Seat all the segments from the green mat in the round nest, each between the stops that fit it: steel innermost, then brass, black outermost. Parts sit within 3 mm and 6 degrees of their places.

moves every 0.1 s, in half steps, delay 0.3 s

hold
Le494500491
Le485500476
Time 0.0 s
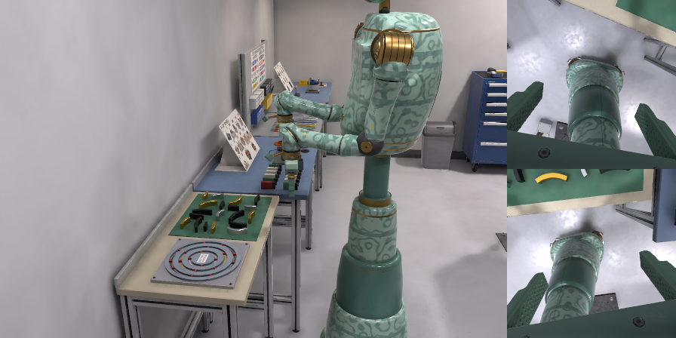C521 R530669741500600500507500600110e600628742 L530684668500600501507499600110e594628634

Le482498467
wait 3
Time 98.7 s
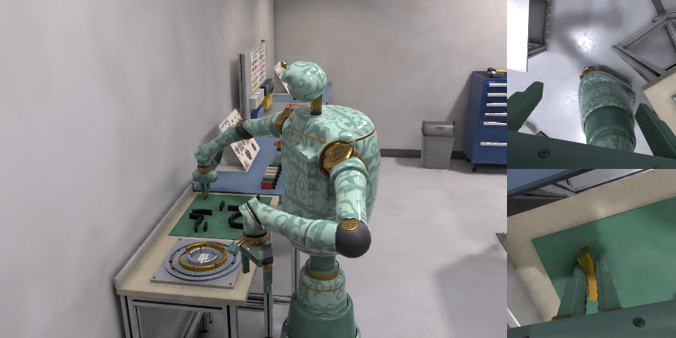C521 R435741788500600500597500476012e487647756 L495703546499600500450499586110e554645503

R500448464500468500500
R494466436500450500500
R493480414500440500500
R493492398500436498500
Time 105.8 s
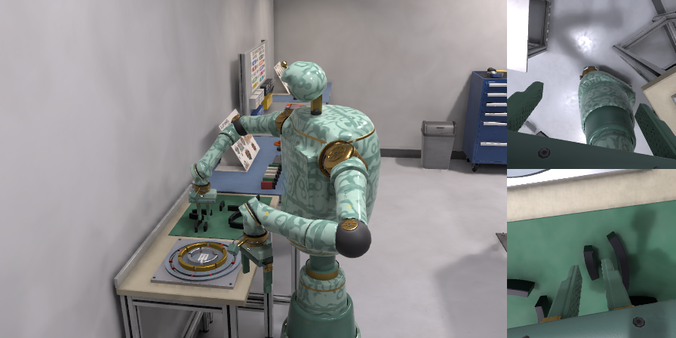C521 R442730704500600500400500508025e483642754 L495703546499600500450499586110e554645503

R502520500
R504542500500502500500
R502548500
R500538500
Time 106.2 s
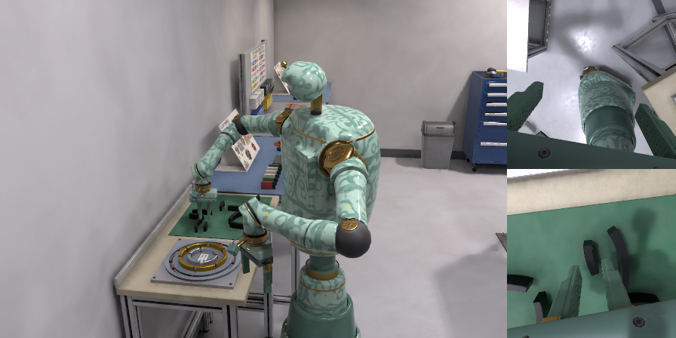C521 R442730705500600500400500508025e483641754 L495703546499600500450499586110e554645503

R500524500
R502514500500500500475
hold
hold
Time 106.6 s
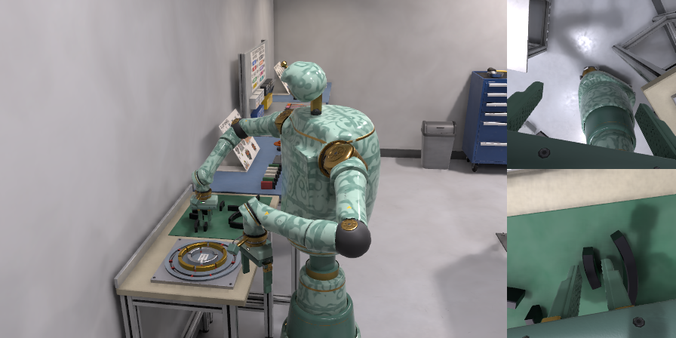C521 R442740705500600500400500508025e482646752 L495703546499600500450499586110e554645503

hold
R500496500
R500474500
R500448500500502500500e503472512
R499440492500516500500
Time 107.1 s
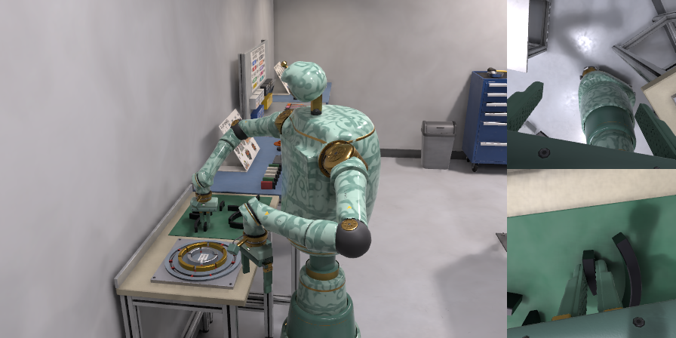C521 R442740705500600500400500508012e482646751 L495703546499600500450499586110e554645503

R496450480500530500500
R488468465500546500500
R482482450500558498500
R479490442500562498500
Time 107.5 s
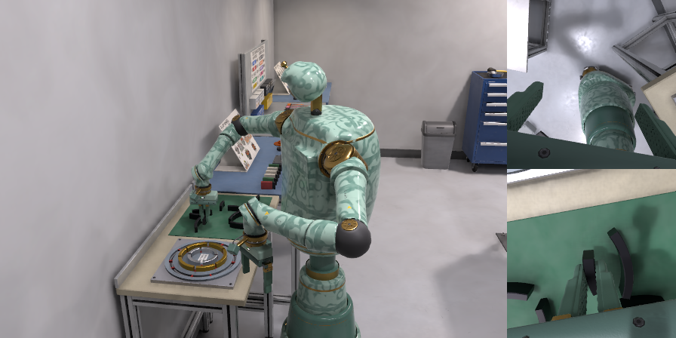C521 R442731704500600500401500516012e482642753 L495703546499600500450499586110e554646503

R480494438500562500500
R480498438500562502500
R480500436500564500500
R478498436498564500500
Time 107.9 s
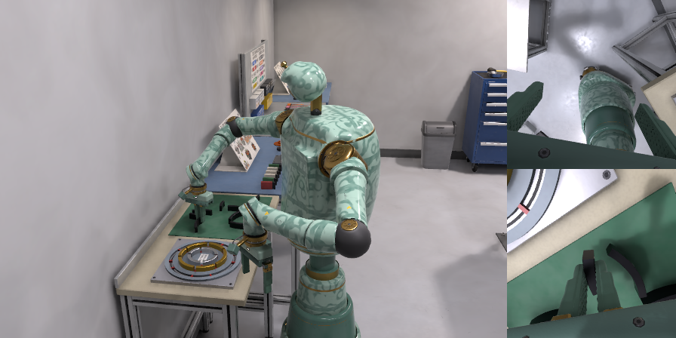C521 R438728692500600500419500559012e475642746 L495703546499600500450500586110e554645503

R478498436498562500500
R478498436500562502500
R480498436500564500500e467498442
R480498436500564500500
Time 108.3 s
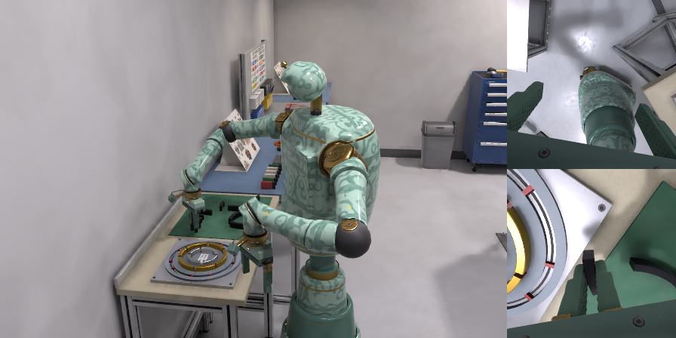C521 R434728680500600500449500586012e469644738 L495703546499600500450500586110e554645503

R478498436498562502500
R480498438498562502500
R478498438498564500500
R478498436500564500500
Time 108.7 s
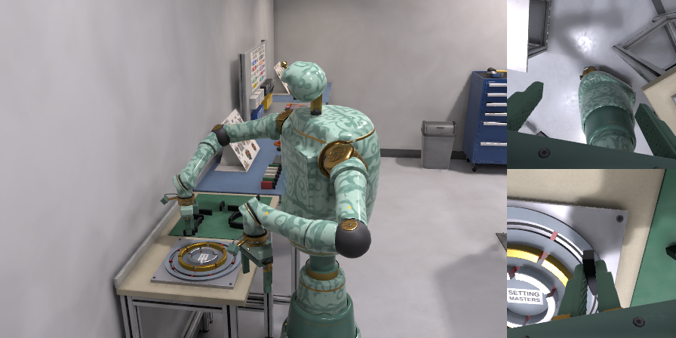C521 R429728666501600501493500600012e462644726 L495703546499600500450500586110e553645503

R478498436500562500500
R480496436500562502500
R480498438498562502500
R480498438498562502500
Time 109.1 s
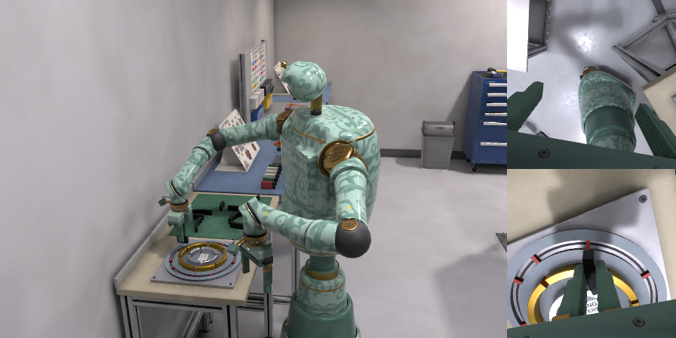C521 R424728651501600500543499590012e457645709 L495703546499600500450500586110e553645503

R478498438500564500500
R481498444500564500500
R484500454500560502500
R490508469498548502500
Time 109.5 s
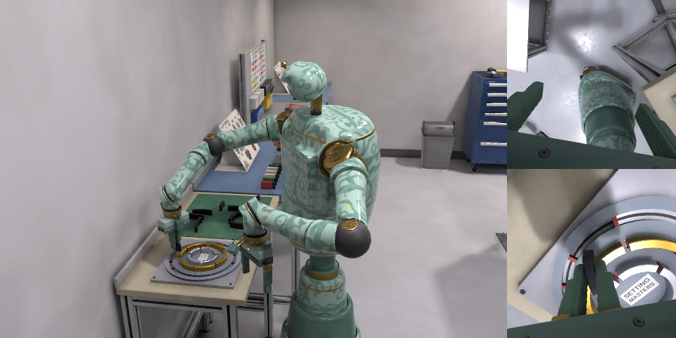C521 R420728638501600500579499562012e456646695 L495703546499600500450500586110e553645503

R494518481498534502500
R497532492500518502500
R500536498
R500524500500500500500
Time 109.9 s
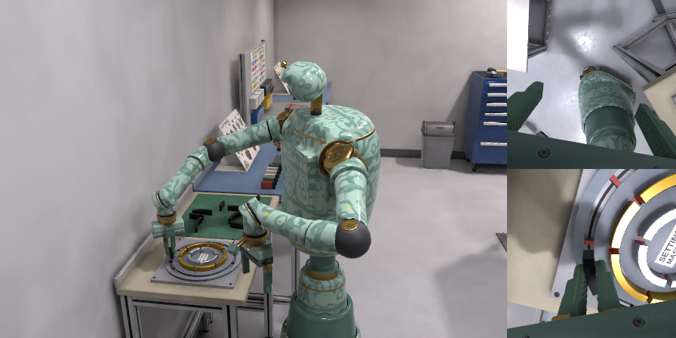C521 R417729631500600500595500532012e457647686 L495703546499600500450499586110e553645503

R502508500
hold
hold
R500500502
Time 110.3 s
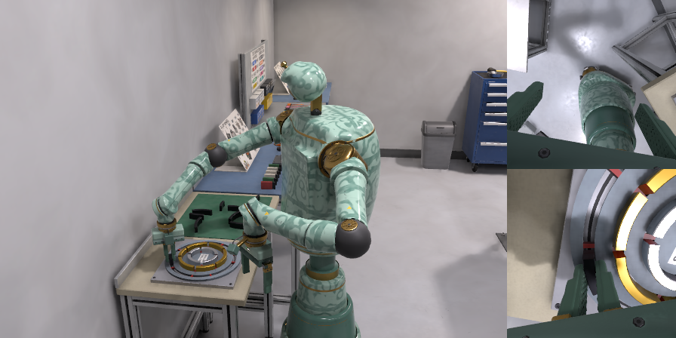C521 R417735630500600500596500527012e459651682 L495703546499600500450499586110e554646503

R500504502502500498500
R500508502
R500510500
R500512500
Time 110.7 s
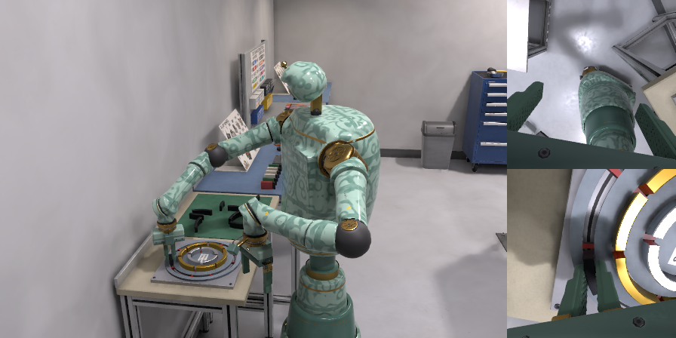C521 R417735630500600500596500527012e459651682 L495703546499600500450499586110e554645503

R500516500
hold
R500512502
R500510504
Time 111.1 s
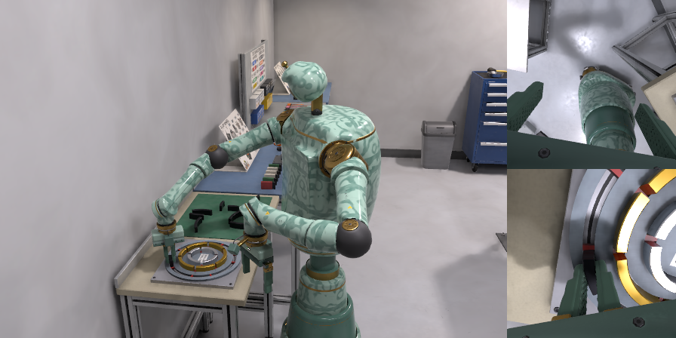C521 R417737630501600501596499527012e459652680 L495703546499600500450499586110e554645503

hold
R500508504
R500498504
R500486504
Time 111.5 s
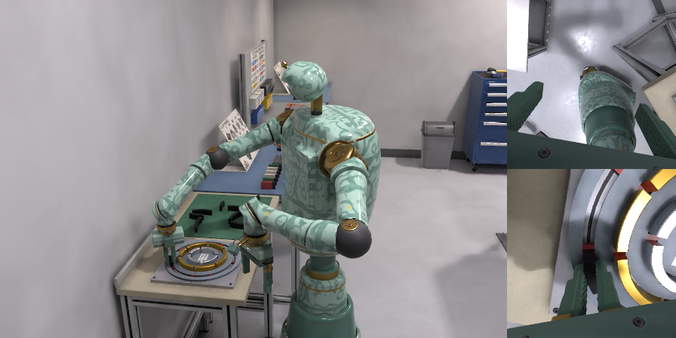C521 R417737630501600501596499527012e460653679 L495703546499600500450499586110e554646503

R500484502
hold
hold
hold
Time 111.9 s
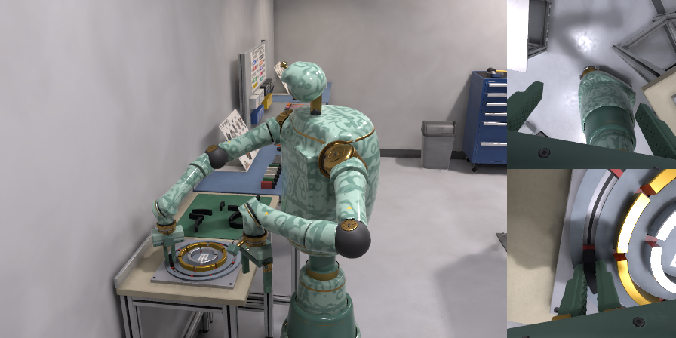C521 R417736630501600501596499527012e459652681 L495703546499600500450499586110e553646503

R500496500483500496500e493496525
R500494498471500492500
R500494500477500493500
hold
